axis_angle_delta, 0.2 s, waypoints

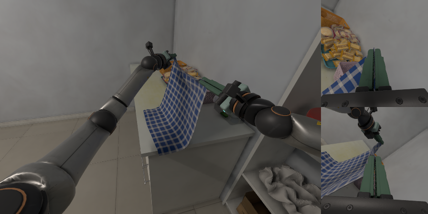R 557 147 1063, 56 83 2, 57 -41 72, 2. L 777 379 1080, 100 3 -4, 5 -70 72, 2. Head 32 33. Camera 116 47 1237, 71 45 -54, 53 -85 0

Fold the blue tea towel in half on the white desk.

right position: 0.0 0.0 0.0; gripper: 0.5
left position: 0.0 0.0 0.0; rotation: 0.01 0.06 1.00 0.4; gripper: 0.5
head: -0.1 0.0
